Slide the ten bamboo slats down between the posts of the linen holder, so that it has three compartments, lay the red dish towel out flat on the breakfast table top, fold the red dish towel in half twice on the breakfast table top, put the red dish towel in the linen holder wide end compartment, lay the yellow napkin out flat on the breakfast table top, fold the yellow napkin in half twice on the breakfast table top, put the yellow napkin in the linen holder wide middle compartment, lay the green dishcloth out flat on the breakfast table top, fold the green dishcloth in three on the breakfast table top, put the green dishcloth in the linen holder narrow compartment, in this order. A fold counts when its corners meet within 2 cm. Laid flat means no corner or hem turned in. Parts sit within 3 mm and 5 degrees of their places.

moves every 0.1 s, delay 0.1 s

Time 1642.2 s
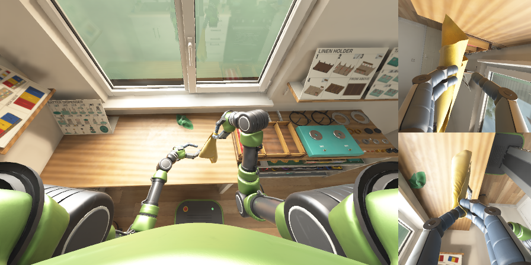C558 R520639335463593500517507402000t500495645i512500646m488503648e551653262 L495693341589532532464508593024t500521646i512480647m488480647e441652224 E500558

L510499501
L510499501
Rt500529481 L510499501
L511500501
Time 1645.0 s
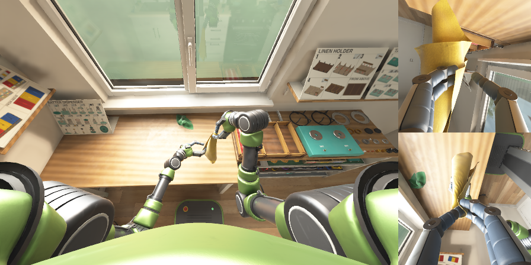C558 R520639335463593500517507402000t500495645i512500646m488503648e551653262 L505694344589531533463507593024t500521646i512480647m488480647e439653229 E500558

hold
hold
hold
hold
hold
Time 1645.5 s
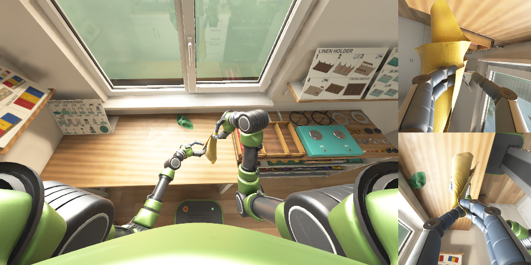C558 R520639335463593500517507402000t500495645i512500646m488503648e551653262 L505694344589531533463507593024t500521646i512480647m488480647e439653229 E500558

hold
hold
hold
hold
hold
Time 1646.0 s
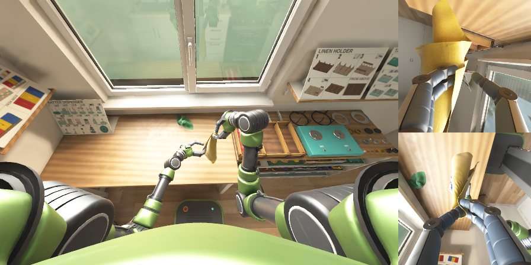C558 R520639335463593500517507402000t500495645i512500646m488503648e551653262 L505694344589531533463507593024t500521646i512480647m488480647e439653229 E500558

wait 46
L502500499t500494500i500505500m500505500
L504501498
L505501498t500494500i500505500m500505500
Lt500494500i500505500m500505500
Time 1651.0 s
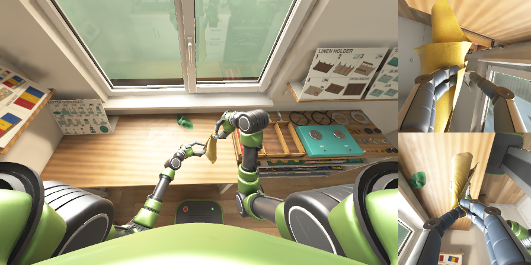C558 R520639335463593500517507402000t500495645i512500646m488503648e551653262 L506694344589530533463507593015t500516646i512484647m488484647e439653229 E500558

Lt500494500i500505500m500505500
Lt500494500i500505500m500505500
L500499499t500494500i500505500m500505500
Lt500494500i500505500m500505500
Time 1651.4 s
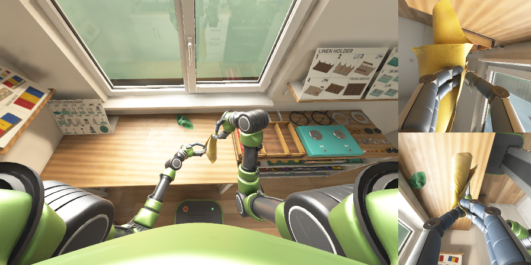C558 R520639335463593500517507402000t500495645i512500646m488503648e551653262 L507694344589531533463507593003t500509646i512489647m488489647e438653229 E500558

Lt500494500i500505500m500505500
Lt500494500i500505500m500506500
Lt500495499i500506499m500507499
Lt500497499i500507499m500508499
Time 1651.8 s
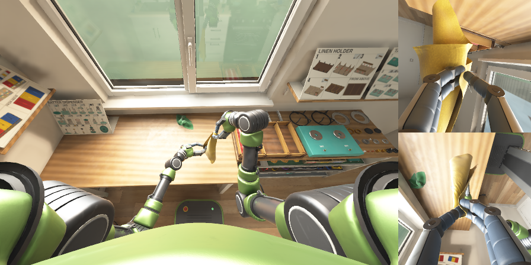C558 R520639335463593500517507402000t500495645i512500646m488503648e551653262 L507694344589531533463507593000t500506647i512492648m488492648e438653229 E500558

Lt500490495i500507497m500508496
Lt500479488i500515492m500517491
Lt500469480i500523487m500524486
Lt500468478i500525486m500526485
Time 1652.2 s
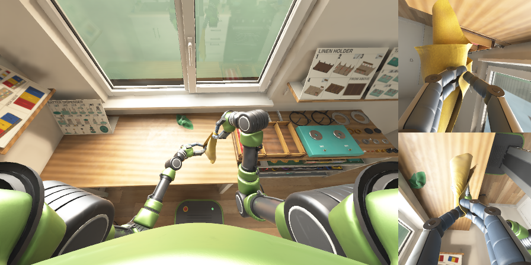C558 R520639335463593500517507402000t500495645i512500646m488503648e551653262 L507694344589531533463507593000t500505647i512495647m488494648e438653229 E500558

Li500524487
Lt500471480
hold
hold
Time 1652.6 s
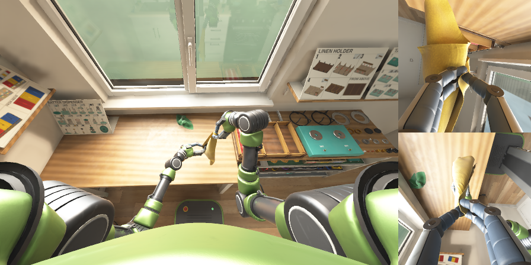C558 R520639335463593500517507402000t500495645i512500646m488503648e551653262 L507694344589531533463507593000t500502645i512496646m488496647e438653229 E500558

hold
hold
hold
hold
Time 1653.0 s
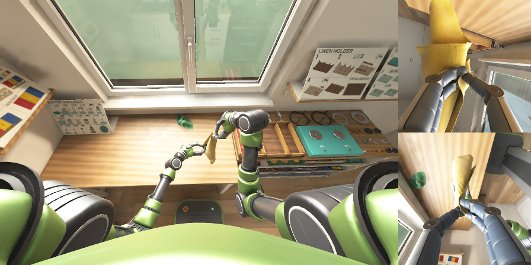C558 R520639335463593500517507402000t500495645i512500646m488503648e551653262 L507694344589531533463507593000t500502645i512496646m488496647e438653229 E500558

hold
hold
hold
hold
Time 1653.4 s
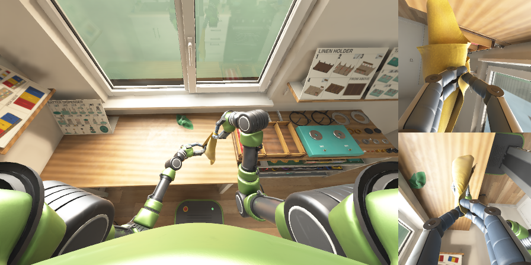C558 R520639335463593500517507402000t500495645i512500646m488503648e551653262 L507694344589531533463507593000t500502645i512496646m488496647e438653229 E500558

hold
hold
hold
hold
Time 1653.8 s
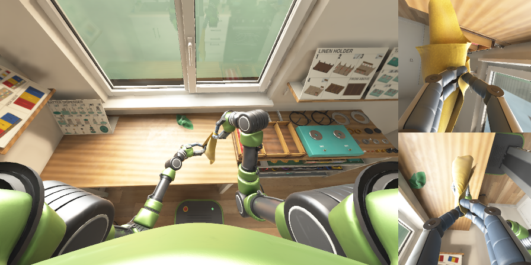C558 R520639335463593500517507402000t500495645i512500646m488503648e551653262 L507694344589531533463507593000t500502645i512496646m488496647e438653229 E500558

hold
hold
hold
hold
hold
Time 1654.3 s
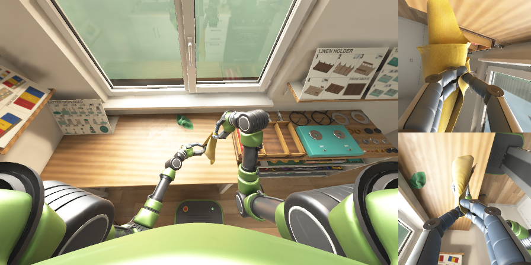C558 R520639335463593500517507402000t500495645i512500646m488503648e551653262 L507694344589531533463507593000t500502645i512496646m488496647e438653229 E500558

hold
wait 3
R502500499 L496499499499500502500
R503501499500501500500 L492498499498501504500
R504502500499502499500 L485496499498503506500
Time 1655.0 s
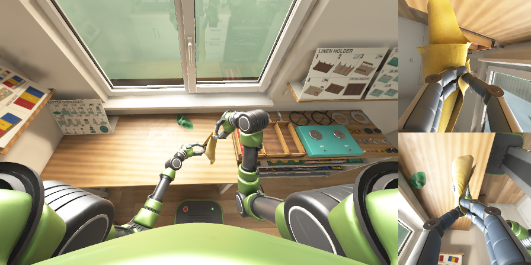C558 R520639335463593500517507402000t500495645i512500646m488503648e551653262 L506694344589531533463507593000t500502645i512496646m488496647e438653229 E500558

R504504500499503499500 L480494499497504508500
R505506500499503499500 L476493499496504509500
R505507499499503499500 L474491498496504510500
R505508498499503498500 L473490497495505510500i500523487
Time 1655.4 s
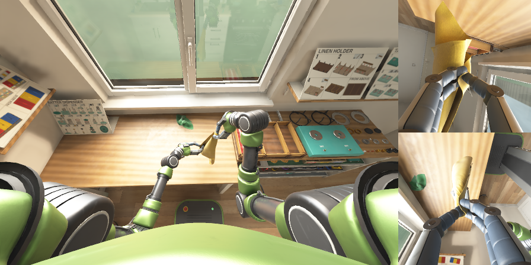C558 R521640336463593500515505401000t500495645i512500646m488503648e552653261 L501693344588538529466507594000t500502645i512496646m488496647e440653228 E500558

R505509498499503498500 L474489496495505511500
R504510498499503498500 L474489495496505511500
R504511499499503498500 L475488493496505511500
R504512498499503498500 L475487493497505512500
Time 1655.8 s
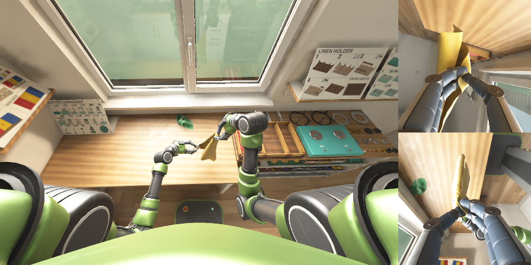C558 R523643335465594500511504401000t500495645i512500646m488503648e552654259 L493690343584549522470508595000t500502645i512496646m488496647e441653228 E500558

R503513497499503498500 L474485492497506514500
R504515496499504498500 L473482491497506516500
R505517496499504498500 L471479489497507517500
R505519495499504499500 L470477488497507517500
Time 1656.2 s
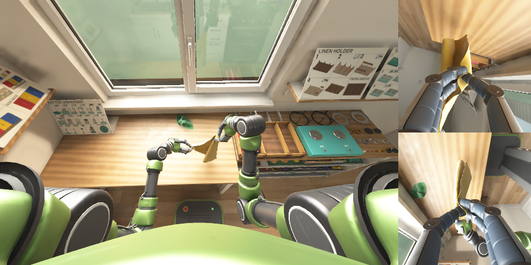C558 R524647335467594500508502400000t500495645i512500646m488503648e552654255 L484686340577562516474507596000t500502645i512496646m488496647e443653228 E500558

R505520494499504499500 L471476488498507517500
R504519493499504498500 L474477489498506517500
R504518493499504498500 L479477489498506517500
R503517494499504498500 L483478489499506517500
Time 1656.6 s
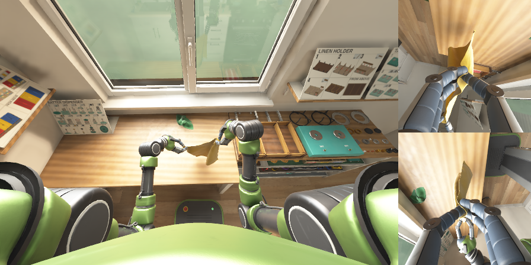C558 R525654334468595500504501400000t500495645i512500646m488503648e553654249 L475679337565575509480506598000t500502645i512497646m488496647e444653230 E500558

R503517494499503498500 L486479489499507518500
R503517494499503498500 L489480488499506518500
R504517493499502498500 L491480488499506518500
R503517493499502498500 L492481489500506517500
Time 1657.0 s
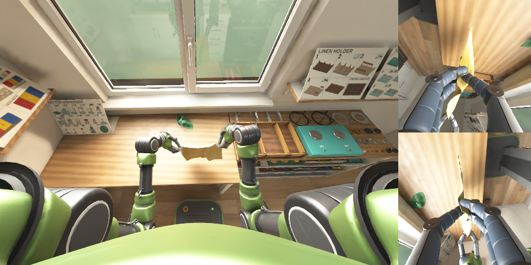C558 R527659332470595500500500400000t500495645i512500646m488503648e554654244 L470673334550586504486504599000t500502645i512497646m488496647e443654233 E500558

R502516493500502498500 L494482490500506517500
R501514495500502498500 L496485491500505514500
R501511496500502499500 L498488493500504512500
L499492495
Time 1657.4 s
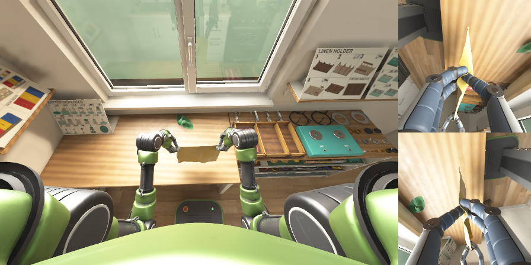C558 R527664331472596500498499400000t500495645i512500646m488503648e555654240 L467668330534594502491501600000t500502645i512497646m488496647e442654235 E500558

hold
hold
L499499498
hold
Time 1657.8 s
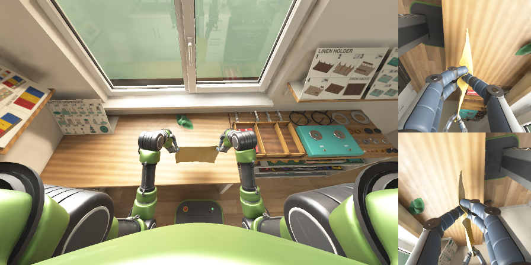C558 R527666330472596500496499400000t500495645i512500646m488503648e555654238 L467666330528596501493501600000t500502645i512497646m488496647e442654237 E500558

hold
hold
hold
hold
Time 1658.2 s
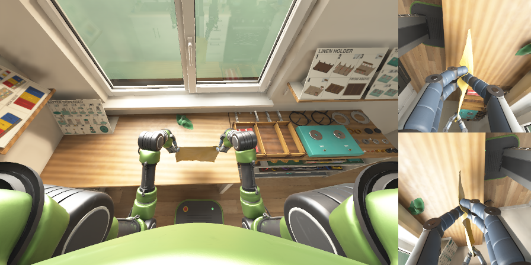C558 R527666330472596500496499400000t500495645i512500646m488503648e555654238 L467666329528596501493501600000t500502645i512497646m488496647e442654237 E500558

hold
hold
hold
hold
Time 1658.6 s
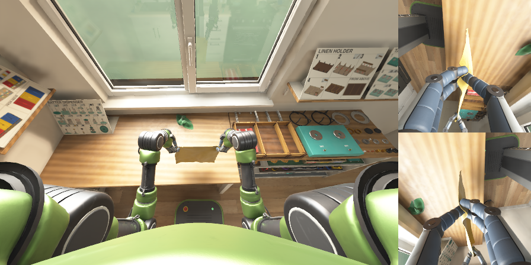C558 R527666330472596500496499400000t500495645i512500646m488503648e555654238 L467666329528596501493501600000t500502645i512497646m488496647e442654237 E500558

hold
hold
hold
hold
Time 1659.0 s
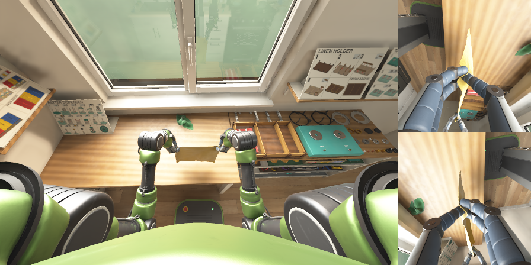C558 R527666330472596500496499400000t500495645i512500646m488503648e555654238 L467666329528596501493501600000t500502645i512497646m488496647e442654237 E500558

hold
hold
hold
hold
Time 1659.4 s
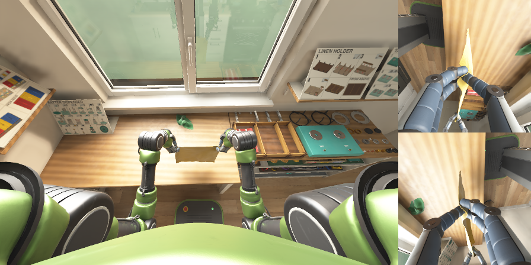C558 R527666330472596500496499400000t500495645i512500646m488503648e555654238 L467666329528596501493501600000t500502645i512497646m488496647e442654237 E500558

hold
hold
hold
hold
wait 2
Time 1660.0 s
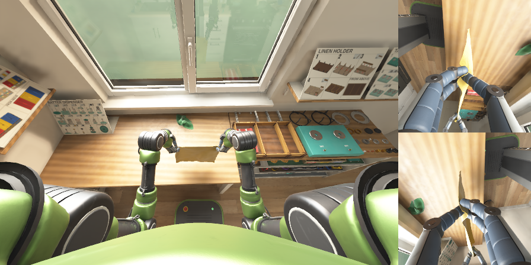C558 R527666330472596500496499400000t500495645i512500646m488503648e555654238 L467666329528596501493501600000t500502645i512497646m488496647e442654237 E500558

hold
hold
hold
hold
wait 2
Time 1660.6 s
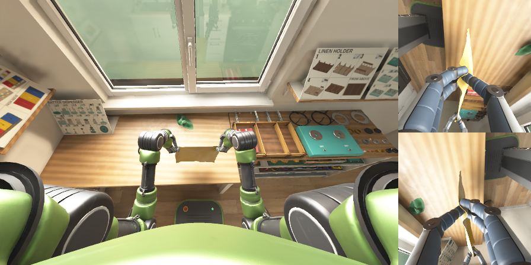C558 R527666330472596500496499400000t500495645i512500646m488503648e555654238 L467666329528596501493501600000t500502645i512497646m488496647e442654237 E500558

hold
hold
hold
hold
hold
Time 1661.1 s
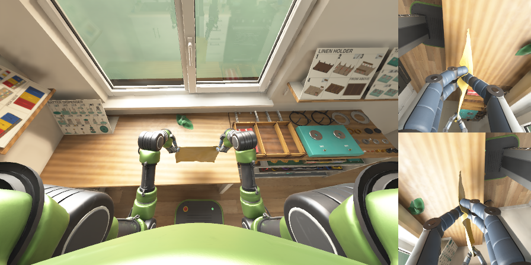C558 R527666330472596500496499400000t500495645i512500646m488503648e555654238 L467666329528596501493501600000t500502645i512497646m488496647e442654237 E500558

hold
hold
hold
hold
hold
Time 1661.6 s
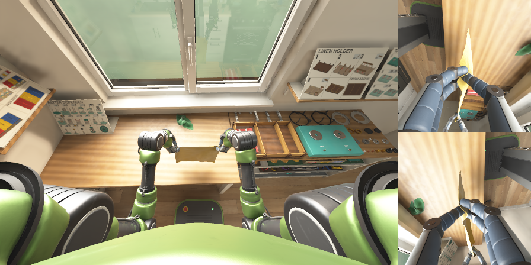C558 R527666330472596500496499400000t500495645i512500646m488503648e555654238 L467666329528596501493501600000t500502645i512497646m488496647e442654237 E500558

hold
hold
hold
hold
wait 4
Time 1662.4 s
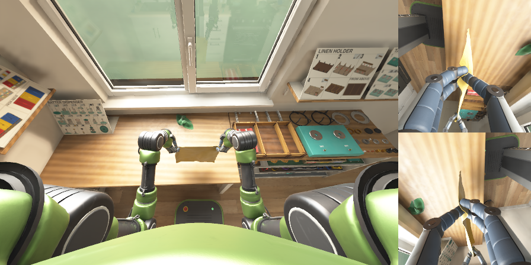C558 R527666330472596500496499400000t500495645i512500646m488503648e555654238 L467666329528596501493501600000t500502645i512497646m488496647e442654237 E500558

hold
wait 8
R501501494499500499500 L500501494499500500500
R501503489498500499500 L500504488498500501500
R501505480497500499500 L500506480497500501500
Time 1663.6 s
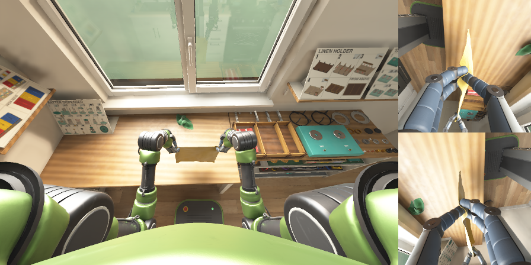C558 R527666330473596499496498400000t500495645i512500646m488503648e555654238 L467666329528596500493502600000t500502645i512497646m488496647e442654236 E500558

R501507474496501499500 L500508473496500501500
R502508468495501499500 L500508469495500501500
R502509466495500499500 L500509467495500501500
R501509466495500499500 L499509467495500501500
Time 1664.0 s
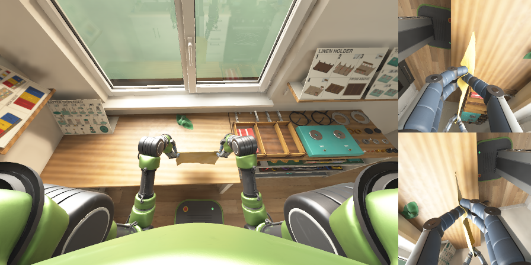C558 R528669322474596496496494400000t500495645i512500646m488503648e556654233 L467669321527596496493506600000t500502645i512497646m488496647e441653231 E500558

R501508468495500499500 L499509467495500501500
R501508470495500499500 L499508468495500501500
R501507472495500499500 L499507469495500501500
R501505472495500499500 L499506471495500500500
